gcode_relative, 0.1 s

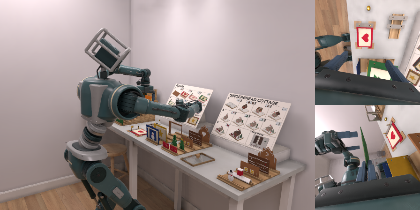R 483 -9 200, -62 77 -16, 21 -3 -98, 5. L 416 148 226, 0 0 -100, 97 -25 0, 110. Base. Camera -619 -1310 574, 61 77 -20, 79 -61 3

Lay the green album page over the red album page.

T1 G91 G1 X-8.5 Y13.2 Z-2.8 A0.6 B3.3 C-0.4 S4.5
